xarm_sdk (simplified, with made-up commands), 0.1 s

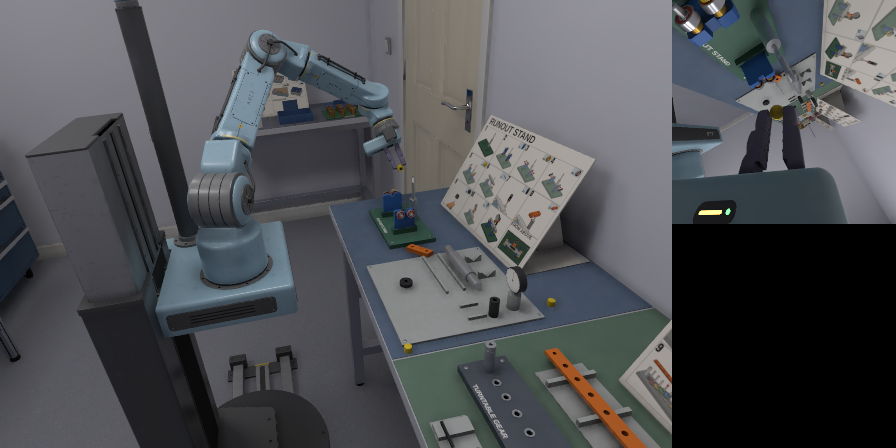R 530 214 184, 21 -58 -79, 95 -9 31, 14. Base. Camera 165 -891 611, 13 88 -46, 98 -19 -8
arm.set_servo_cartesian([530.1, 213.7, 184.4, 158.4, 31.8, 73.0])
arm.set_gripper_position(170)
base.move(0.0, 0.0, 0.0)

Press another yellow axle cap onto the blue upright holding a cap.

arm.set_servo_cartesian([511.5, 265.3, 178.4, 159.0, 40.6, 74.4])
arm.set_gripper_position(83)
base.move(0.0, 0.1, 0.0)
